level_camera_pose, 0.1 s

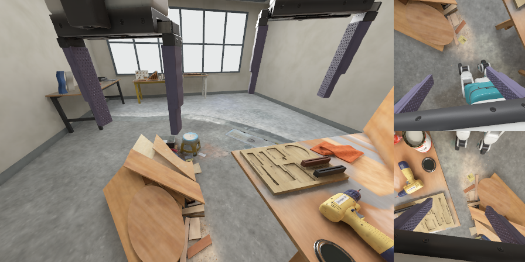R 190 59 285, 0 100 0, -97 0 22, 128. L -101 95 204, 0 100 0, 98 0 -22, 128. Base. Head 13 29. Camera 1397, 0 49 87, 100 0 0
R547515321500600500403500522128 L475524301500600500598500478128 B500500500 E500500

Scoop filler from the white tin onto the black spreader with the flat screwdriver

B508499450
